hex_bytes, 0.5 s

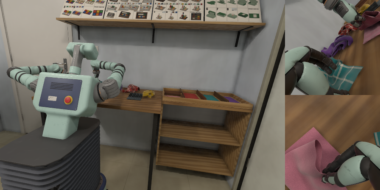R -369 286 1261, 69 72 -11, -71 70 10, 0, tips 12 32 105, 18 42 105, 2 40 106. L -620 276 1326, 39 91 16, -83 42 -35, 44, tips 13 -11 104, 18 -67 105, 4 -67 105. Base. Camera 1158, 2 27 96, 100 -6 0

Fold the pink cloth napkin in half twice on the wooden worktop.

7ED8F47F9AE97FD805FFF800800800800800800800800800800800800800800800757800800800800800800800800800800800800
